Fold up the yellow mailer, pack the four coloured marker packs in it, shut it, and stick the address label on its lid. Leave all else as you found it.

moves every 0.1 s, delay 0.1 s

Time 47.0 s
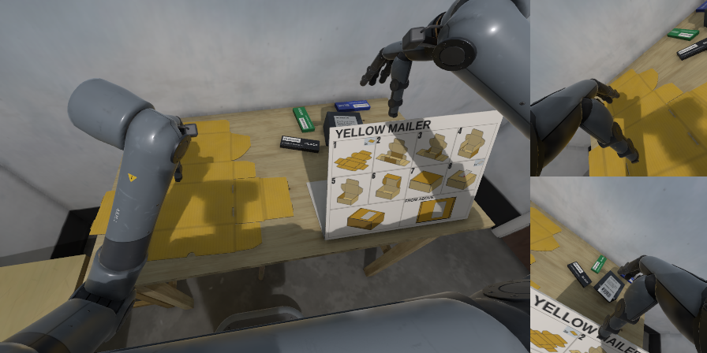C553 R565566363500600500488500599096t517487622i529606624m506607625r482607621e621559278 L452590342500600500513500401096t517513622i529394623m506393625r482393621e426611269 E492553

hold
R500497500 L500497500
R500491500e500491500 L500491500e500491500
R500483500e500483499 L500484500e500483498
R500477499e500478500 L500477499e500478500
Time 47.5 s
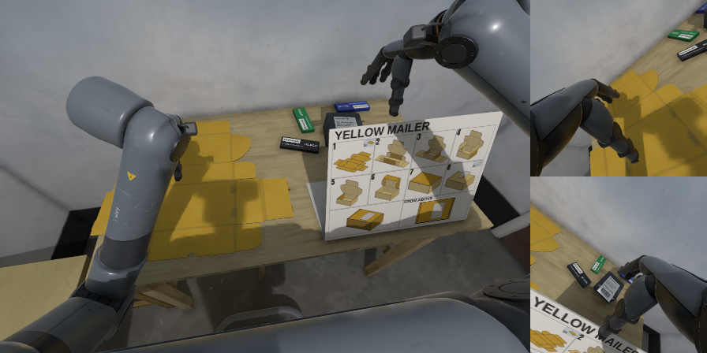C553 R565565363500600500488500599096t517487622i529606624m506607625r482607621e621559278 L452589342500600500513500401096t517513622i529394623m506393625r482393621e426610269 E492553

R500473499e500477502 L500473499e499476505
R500474500e500477502 L500474500e498476504
R499478501e500478500 L500478501e501479501
R499481500e500480499 L500481500e502481499
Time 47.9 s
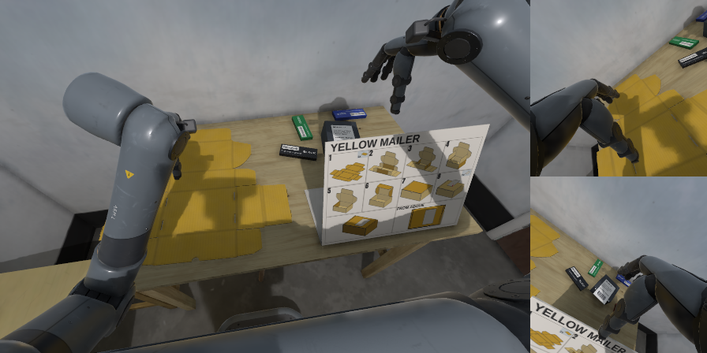C553 R565564363500600500488500599096t517487622i529606624m506607625r482607621e621558279 L452588342500600500513500401096t517513622i529394623m506393625r482393621e426610271 E492553

R500481499e500480499 L500481499e501481499
R500482499e500481499 L500482499e500481498
R500487500e500484498 L500487500e499483494
hold
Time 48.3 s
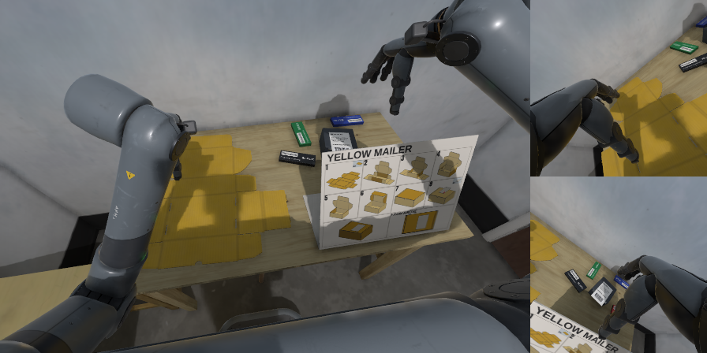C553 R565565363500600500488500599096t517487622i529606623m506607625r482607621e621559279 L452589342500600500513500401096t517513622i529394623m506393625r482393621e426610270 E492553

hold
hold
hold
hold
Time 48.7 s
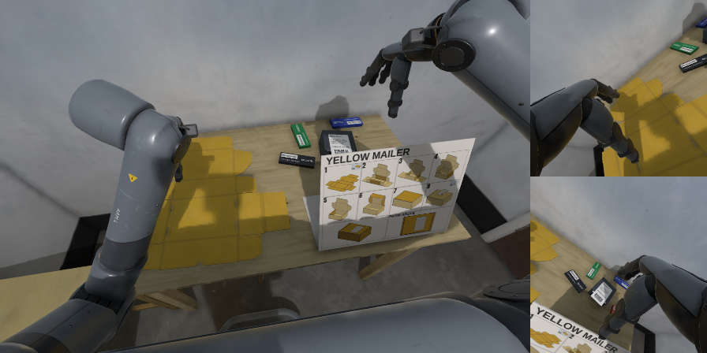C553 R565566363500600500488500599096t517487622i529606623m506607625r482607621e621559278 L452590342500600500513500401096t517513622i529394623m506393625r482393621e426611269 E492553

E504500
E521498
E549494
E583490
E613486
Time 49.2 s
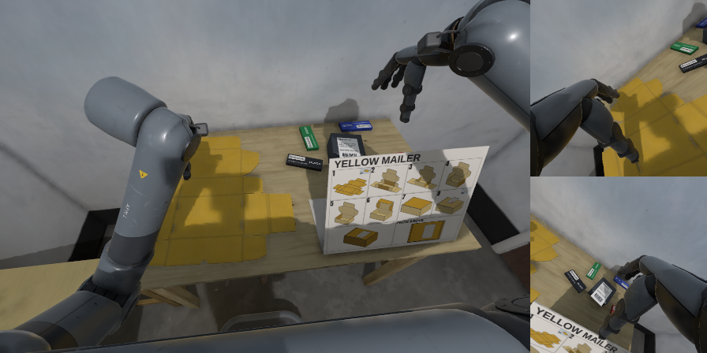C552 R579566355500600500499500600096t517487622i529606623m506607625r482607621e625559264 L465590346500600500501500400096t517513622i529394623m506393625r482393621e430611277 E499552

E634484
E642483
E638484
E621486
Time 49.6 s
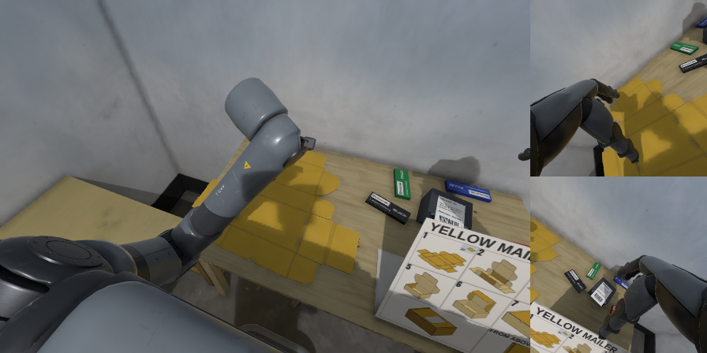C548 R629567293500600500553500585096t517487622i529606623m506607625r482607621e619560192 L528591347500600500448500415096t517513622i529394623m506393625r482393621e462612307 E531549

E593489
E557493
hold
hold
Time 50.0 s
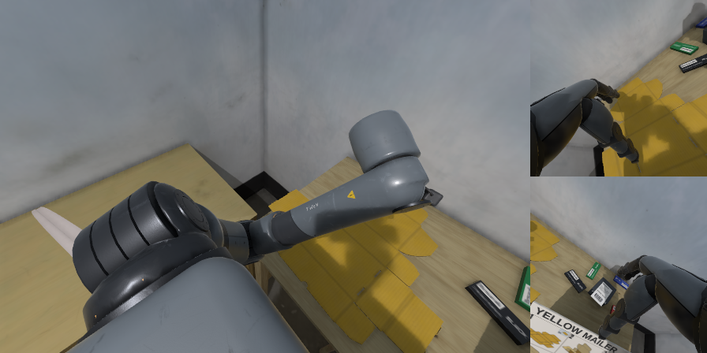C545 R641568239500600500581500559096t517487622i529606623m506607625r482607621e593561149 L567591328500600500419500441096t517513622i529394623m506393625r482393621e491612315 E553546

hold
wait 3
E499500
E486502
E460506
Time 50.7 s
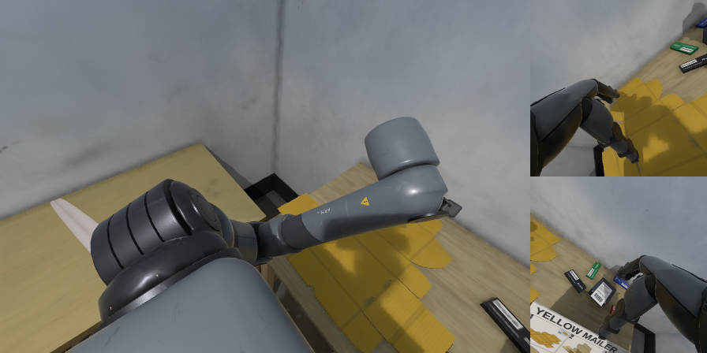C545 R641568237500600500582500557096t517487622i529606623m506607625r482607621e592561148 L569591326500600500418500442096t517513622i529394623m506393625r482393621e493612316 E554546

E426511
E394515
E371518
E359520
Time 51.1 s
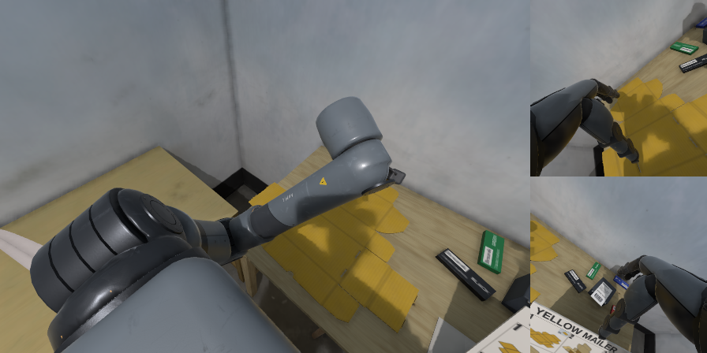C548 R633567282500600500560500580096t517487622i529606623m506607625r482607621e615560182 L537591344500600500441500419096t517513622i529394623m506393625r482393621e468612310 E536548

E362520
E378518
E406514
E442508
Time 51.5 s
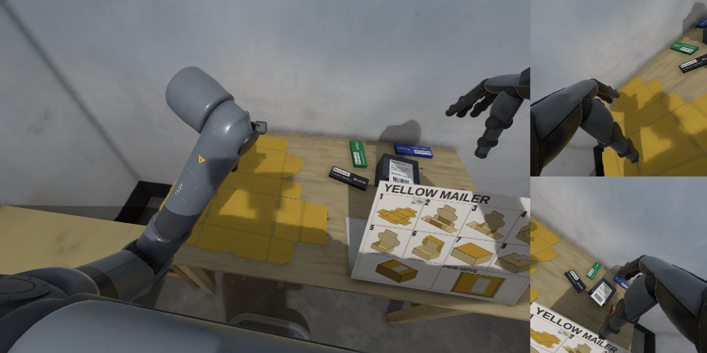C553 R587566349500600500506500600096t517487622i529606623m506607625r482607621e626559255 L472590349500600500494500400096t517513622i529394623m506393625r482393621e433611282 E503553

hold
hold
hold
hold
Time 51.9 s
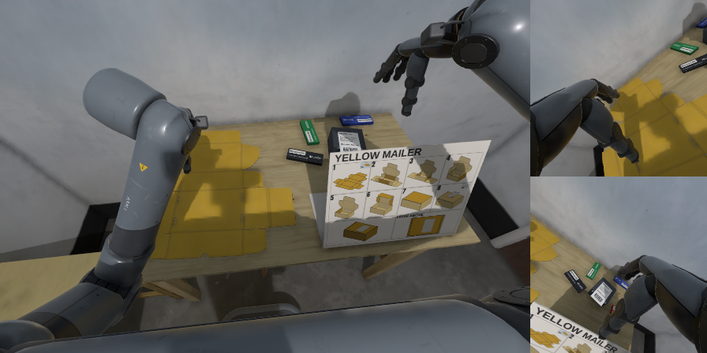C554 R570566361500600500492500600096t517487622i529606623m506607625r482607621e622559274 L457590344500600500509500400096t517513622i529394623m506393625r482393621e428610273 E494554

hold
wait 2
B496500506
B490500516
B482500530
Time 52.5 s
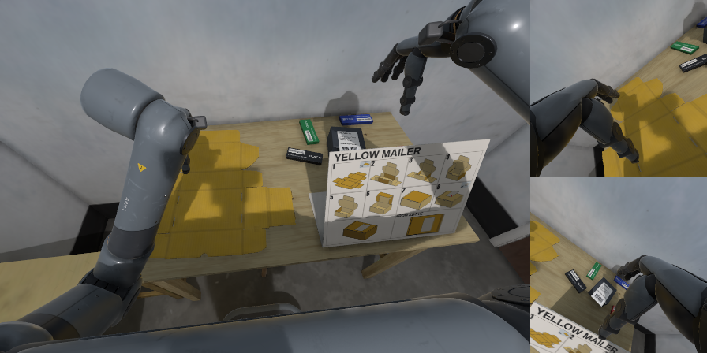C554 R570566361500600500492500600096t517487622i529606623m506607625r482607621e622559273 L456590344500600499509499400096t517513622i529394623m506393625r482393621e427610272 E494554

R498498497 L498499497 B474499542
B467498554
L498499497 B462498562
R499499499 L499499498 B457497567
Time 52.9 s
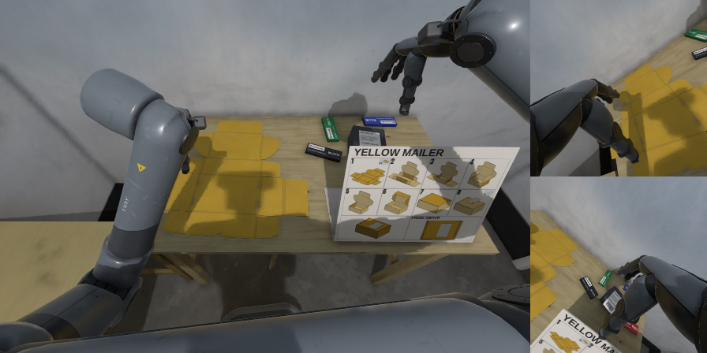C554 R570566361500600500492500600096t517487622i529606623m506607625r482607621e622559274 L456590344500600500509500400096t517513622i529394623m506393625r482393621e428610272 E494554

B453497572
B452497575
B451497575
R500500500 B451496576
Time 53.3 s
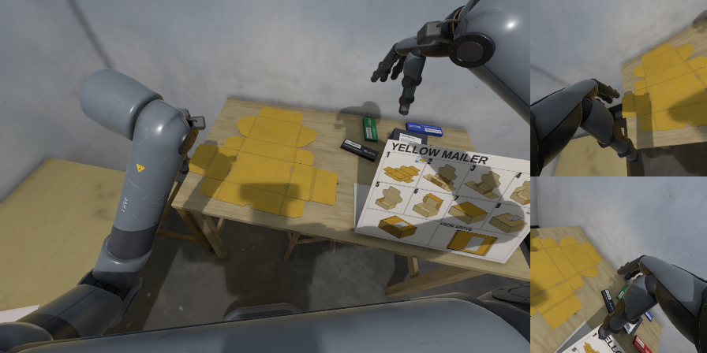C554 R569566361500600500492500600096t517487622i529606623m506607625r482607621e622559274 L456590344500600500509500400096t517513622i529394623m506393625r482393621e428610272 E494554

B454497573
B457497566
B462498558
R502501500 B467498551
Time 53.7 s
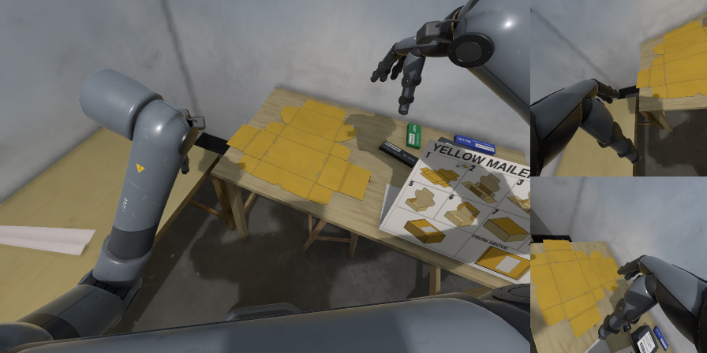C554 R569565361500600500492500600096t517487622i529606623m506607625r482607621e622559275 L456590344500600500509500400096t517513622i529394623m506393625r482393621e428611273 E494554

B474498540
R501501501 B481499528
L501501502 B489499514
R502501502 L502501503 B498499505
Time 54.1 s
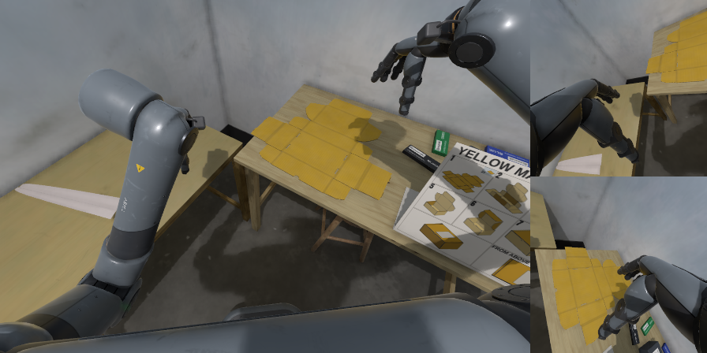C554 R570565361500600500492500600096t517487622i529606623m506607625r482607621e623559275 L456590344500600500509500400096t517513622i529394623m506393625r482393621e428611273 E494554

B508499504
B518499509
B529500516
B539500522
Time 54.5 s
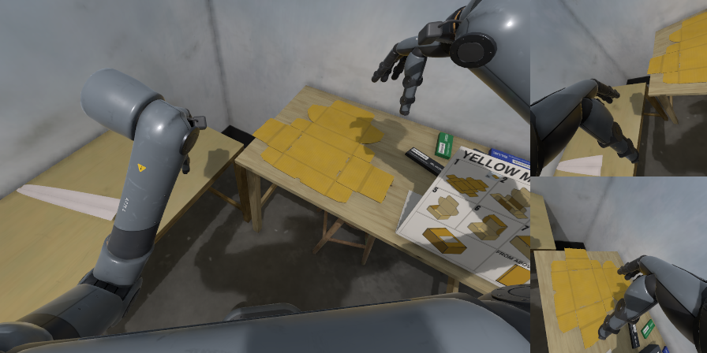C554 R570565361500600500492500600096t517487622i529606623m506607625r482607621e622559275 L456589344499600500509500400096t517513622i529394623m506393625r482393621e427611274 E494554

B547501526
L499501502 B554501528
B560502530
B564502530
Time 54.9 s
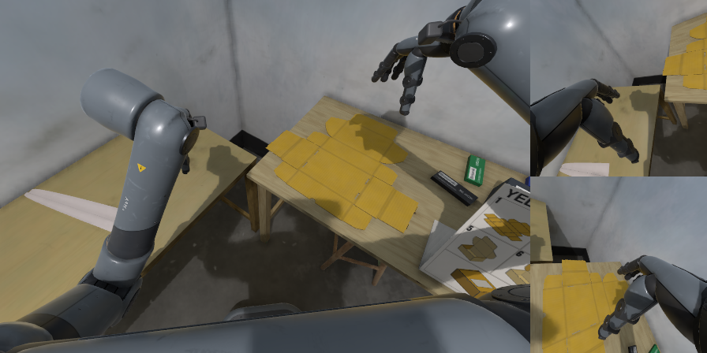C554 R570566361500600500492500600096t517487622i529606623m506607625r482607621e622559274 L456589344500600500509500400096t517513622i529394623m506393625r482393621e427610273 E494554

B567502532
B568502531
B567502531
B564502530
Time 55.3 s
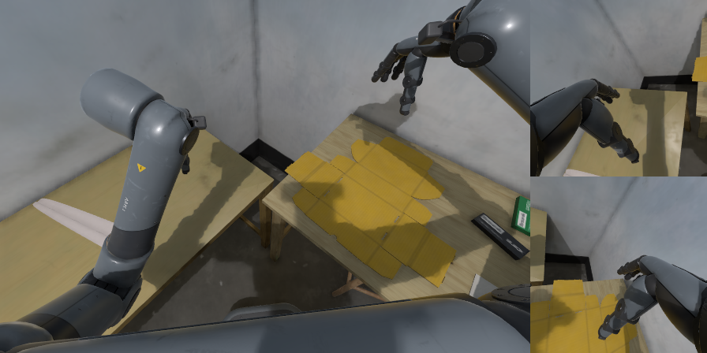C554 R570566361500600500492500600096t517487622i529606623m506607625r482607621e622559273 L456590344500600500509500400096t517513622i529394623m506393625r482393621e427610272 E494554

B561502528
B555502525
B547502521
B539501516
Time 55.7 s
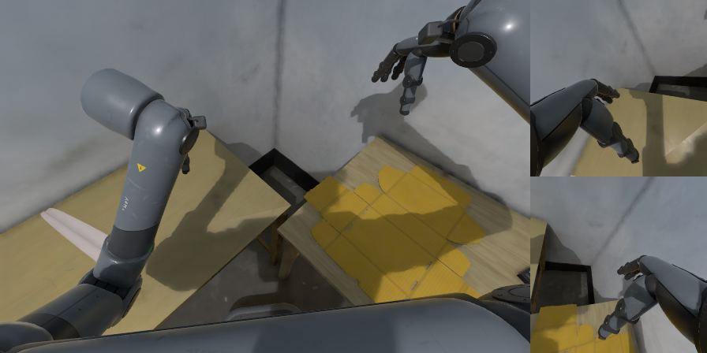C554 R570566361500600499492501600096t517487622i529606623m506607625r482607621e622559273 L456590344500600499509499400096t517513622i529394623m506393625r482393621e428610271 E494554

B530501511
B520501507
hold
B501501495
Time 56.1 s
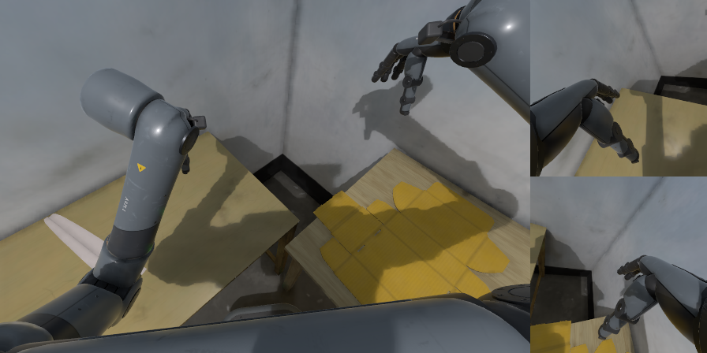C554 R570566361500600499492501600096t517487622i529606623m506607625r482607621e622559273 L456590344500600499509499400096t517513622i529394623m506393625r482393621e428610271 E494554

B499501487
R501499497 B499501477
B498501468
R502501501 L502501502 B498501459
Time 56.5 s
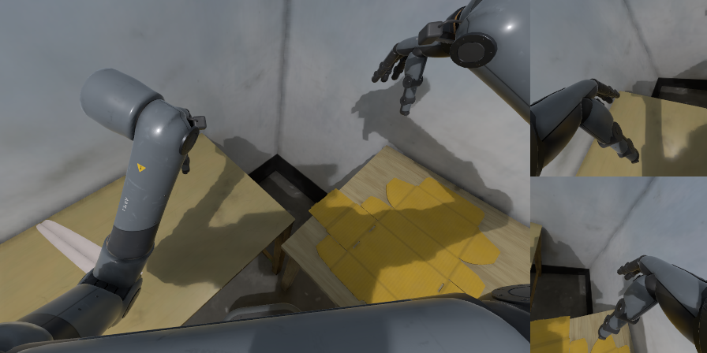C554 R570566361500600500492500600096t517487622i529606623m506607625r482607621e622559274 L456590344500600500509500400096t517513622i529394623m506393625r482393621e428610272 E494554

B497501451
L501499499 B497501443
B496501438
B496501432
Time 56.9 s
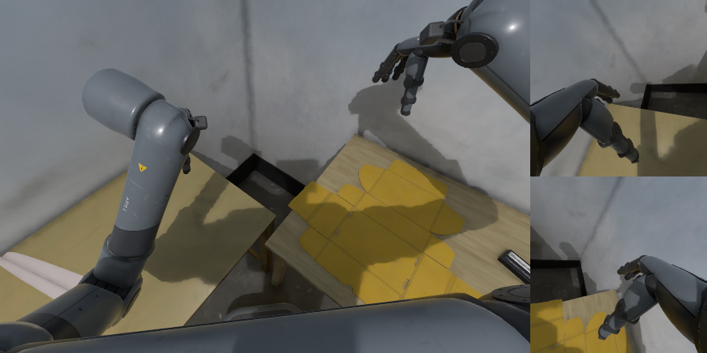C554 R570566361500600500492500600096t517487622i529606623m506607625r482607621e622559274 L457590344500600500509500400096t517513622i529394623m506393625r482393621e428610273 E494554

B496501427
R501500500 L501500500 B496501423
B496501421
B496501419
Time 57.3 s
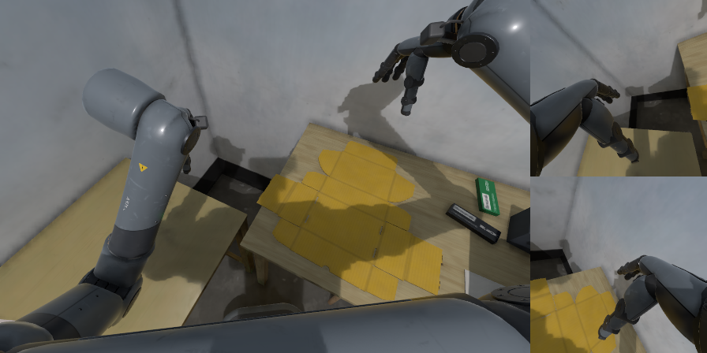C554 R570566361500600500492500600096t517487622i529606623m506607625r482607621e622559273 L457590344500600500509500400096t517513622i529394623m506393625r482393621e428610272 E494554

B495501419
B495501420
B496501423
B497501425
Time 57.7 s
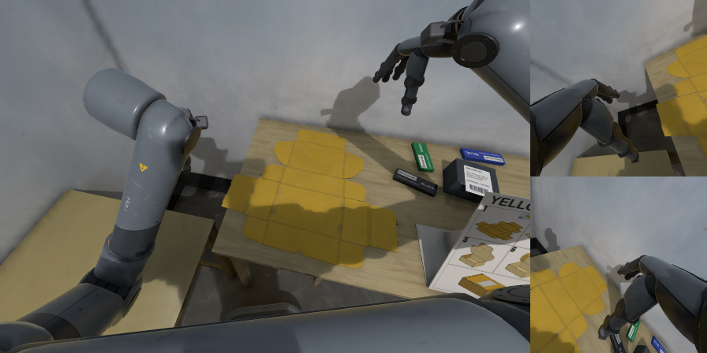C554 R570566361500600500492500600096t517487622i529606623m506607625r482607621e622559274 L457590344500600500509500400096t517513622i529394623m506393625r482393621e428610273 E494554

B497501429
B497501435
B497501442
B497501449
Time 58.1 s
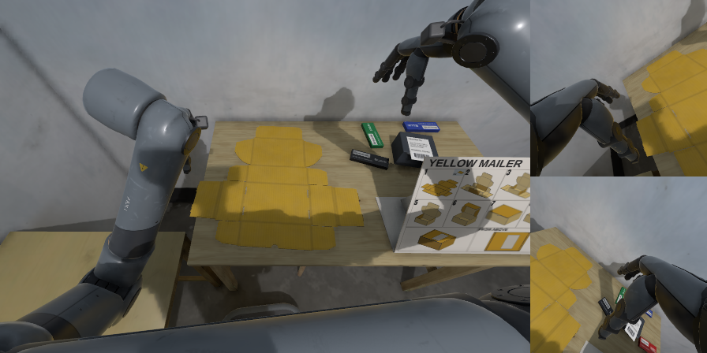C554 R570566361500600500492500600096t517487622i529606623m506607625r482607621e622559273 L457590344500600500509500400096t517513622i529394623m506393625r482393621e427610273 E494554

L498500499 B498501457
R498500500 L498500500 B498501466
B499501475
L499500500 B500501484
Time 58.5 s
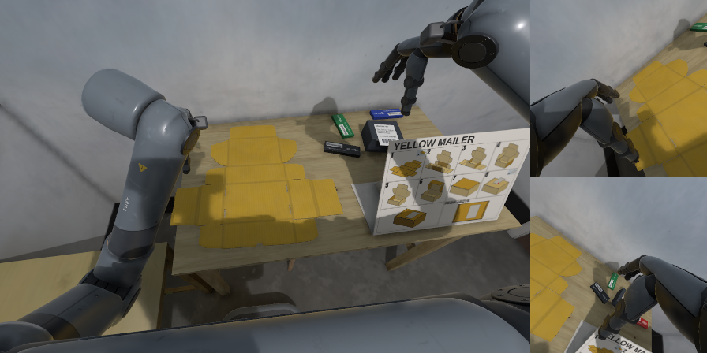C554 R570566361500600500492500600096t517487622i529606623m506607625r482607621e622559274 L457590344500600500509500400096t517513622i529394623m506393625r482393621e427610273 E494554

R498499501 L498500499
R498500501 L498500500
hold
L500500500
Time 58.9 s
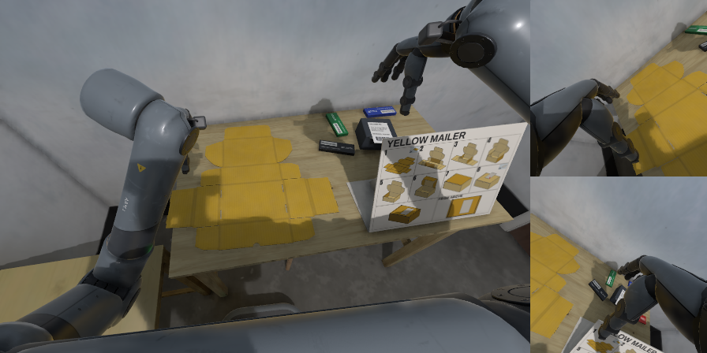C554 R570566361500600500492500600096t517487622i529606623m506607625r482607621e622559274 L456590344500600500509500400096t517513622i529394623m506393625r482393621e428610272 E494554

hold
hold
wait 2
Lm500501500 B500500500
Lm500515500r501508501
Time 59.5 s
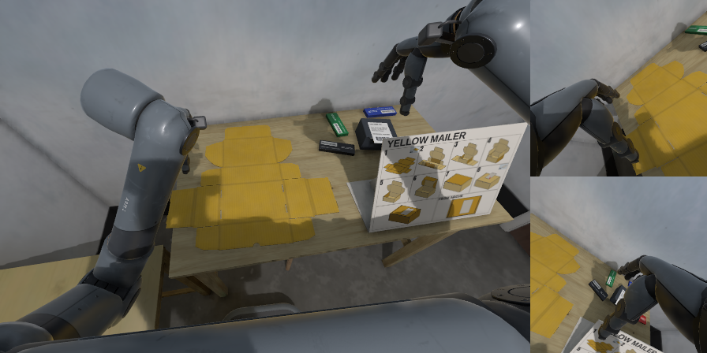C554 R570566361500600500492500600096t517487622i529606623m506607625r482607621e622559274 L456590344500600500509500400096t517513622i529394623m506393625r482393621e428610272 E494554

Lm500547486r503537497
Li500501500m500555466r505562472
Lm500541455r504554453
Lm500518465r501527452
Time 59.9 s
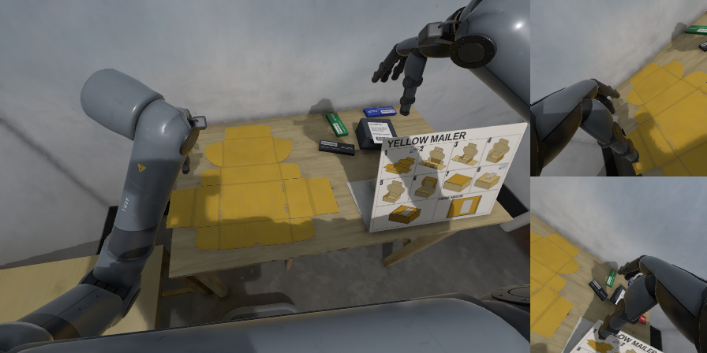C554 R570566361500600500492500600096t517487622i529606623m506607625r482607621e622559274 L456590344500600500509500400076t517513622i529395624m506446601r487447606e427610272 E494554

Lm500505483
Lr500500490
Lr500499497
Rm500499500
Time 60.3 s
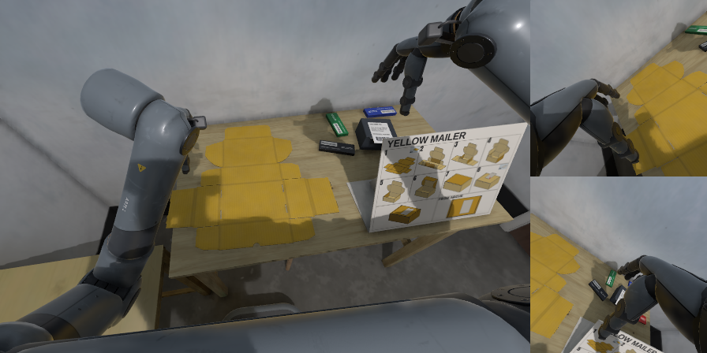C554 R570566361500600500492500600096t517487622i529606623m506607625r482607621e622559274 L456590344500600500509500400071t517513622i529395624m506456575r487460568e427610272 E494554

Rm500485500r501492501 Lr500500499
Rm500453486r503463497
Ri500499500m500445466r505438472
Rm500459455r504447451
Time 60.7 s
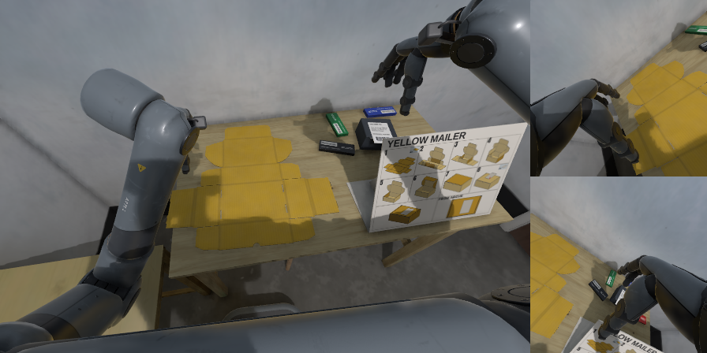C554 R570566361500600500492500600080t517487622i529605624m506561610r486566616e622559274 L456590344500600500509500400071t517513622i529395624m506456575r487460567e427610272 E494554

Rm500482465r501473456
Rm500495483r500494476
Rr500498492
Rr500500495
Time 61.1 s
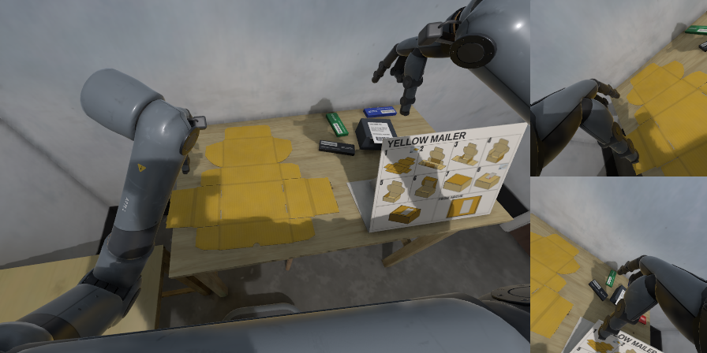C554 R570566361500600500492500600071t517487622i529605624m506544576r487539571e622559274 L456590344500600500509500400071t517513622i529395624m506456575r487460567e427610272 E494554

R492510500501498500500t500505502i499490502r500501496 L499506503501502500500t500495502i499510502
R479527502502494501500t500511502i498484500 L497516509501507500500t500489502i498516500
R469539503502490501500i499485498 L495524512502510499500i499515498
R466541503502489501500t500511500i499489492 L494527514502511499500t500489500i499511492
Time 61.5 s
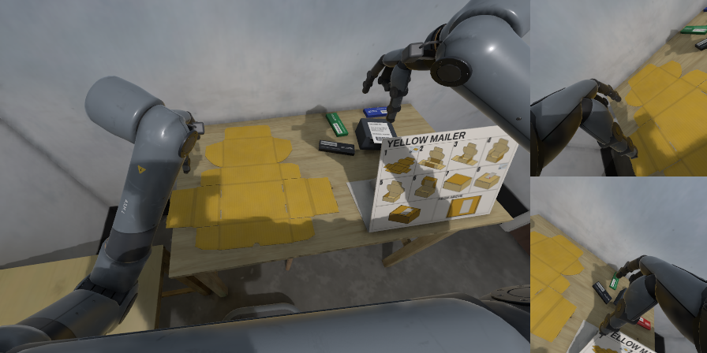C554 R562576362499600502483498599054t517496624i527589624m506544575r487540567e621563274 L455595347500600501500501400054t517504624i527411624m506456575r487460567e425612268 E494554

R466540503503490502500t500510495i499489485 L494527514502511499500t500490495
R467540504503490502500t500510491i499489488 L495527514503510499500t500490490i500504493
R468540504503490502500t500512485i499490493 L495528514503510499500t500493491i500504494
R466541504503490502500t500511488i499490498 L495528514502511499500t500496493i500503495
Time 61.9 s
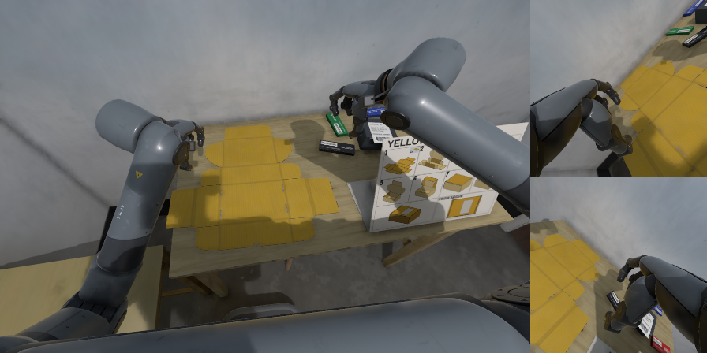C554 R548593364497600505469494595032t517511615i527575610m506544575r487540567e618572276 L453608354502600504484504401037t517491616i527419614m506456575r487460567e422613261 E494554

R466542504503490502500t500510492i499489499 L494527514502511499500t500497498i500501500
R468542504503490501500t500510498i499495500 L494527514503510499500t500493500i499506499m500500498r500500498
R469542503503490501500t500511499i500496500 L494527514503510499500t500499500i500501500m500500499r500499500
R469542503503489502500t501504499i500496498m500500499r500500499 L495526514503511499500t500496499i500504498m500500498r500500499
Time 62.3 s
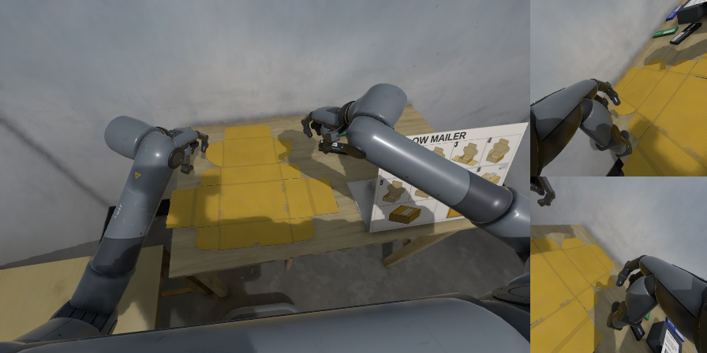C554 R533611366494600508455490589015t517524608i526566609m506544575r487540567e611582279 L451620360504600507469507405030t517486614i527423612m506456574r487460566e419613258 E494554

R469542504502489502500t500497500i500499500r500501500 L495526514503511499500t500493499i499506498m500500497r500500497
R468541504502490502500t500500501r500501500 L495527515502510499500t500493499r500500497
R467541503503490502500t500503500i500501501r500500501 L496527515502510499500t500504497i501495500m500500502r500500502
R467542503503490502500 L496526514503511499500
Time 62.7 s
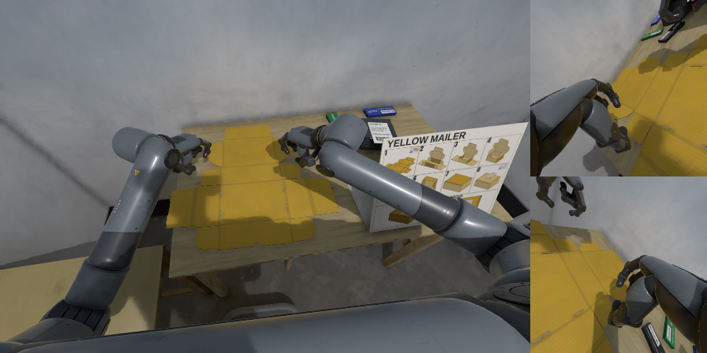C554 R519629368490599510441486580012t518525608i526565609m506544574r487541567e603591282 L449631366506599509454511412023t517481612i526427611m506456572r487460564e416612259 E494554

R468542503503490501500t500505498i499494498m500500499r500500499 L495526514503511499500
R467542503503490501500t501511496i499488494m500500497r500500497 L495526514502510499500
R467542504503490502500t499500500i500501500m500500501r500500499 L494526513502510499500t500501500
R468541504503490502500r500500501 L494526513502510499500
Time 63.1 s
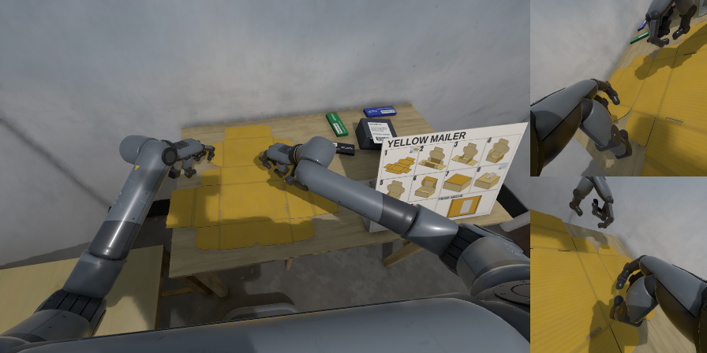C554 R504648369487598512430482569001t518533605i525557606m506544573r487541565e592598286 L447643373509599511441514421033t517487610i527420611m506456575r487460567e414610263 E494554

R475537504503492502500t499495502 L494526513502510499500
R486531503502496501500r500500501 L495525512502509499500
R495525501 L496523508502506499500
R499519500500500500500 L498521503
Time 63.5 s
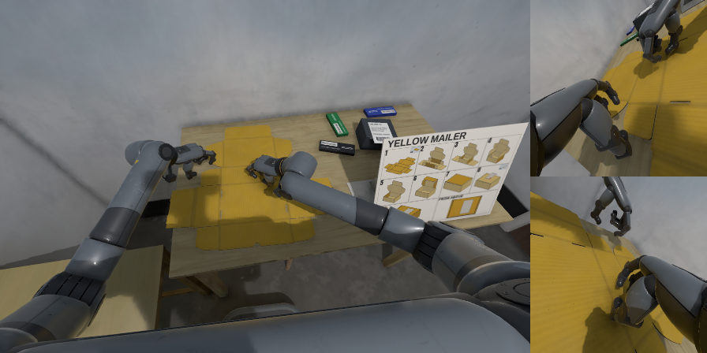C554 R497662370485598513425480563009t517529607i526564609m506544575r487540567e585602288 L445654378512599512431517429033t517487610i527420611m506456575r487460567e414607269 E494554

R501512500 L500515500501501500500
Rt500499502 L500508500
R502511500t501498502
Rt501497503
